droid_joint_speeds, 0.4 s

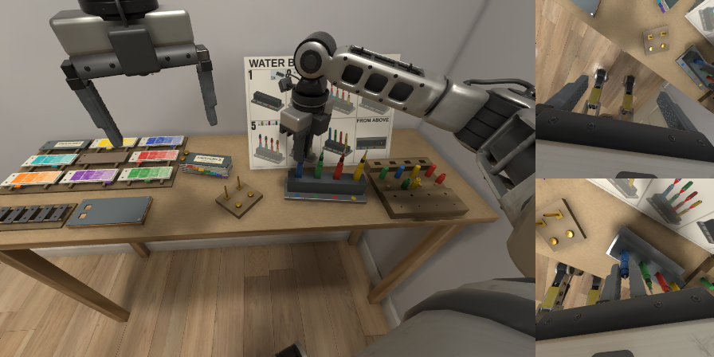R joints 73 54 -67 101 82 -101 25, 451 -271 123, 0 0 -100, 32 -95 0, 13. L joints 109 10 -80 84 108 -104 79, 403 -15 292, 0 0 -100, 0 -100 0, 110. Torso joints 372. Camera 114 -33 447, 65 -29 -71, -41 -91 0

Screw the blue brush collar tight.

[-0.07, -0.03, 0.10, 0.00, -0.05, -0.06, 2.07, 1.00, 0.00, 0.00, 0.00, 0.00, 0.00, 0.00, 0.00, 0.00, 0.001]
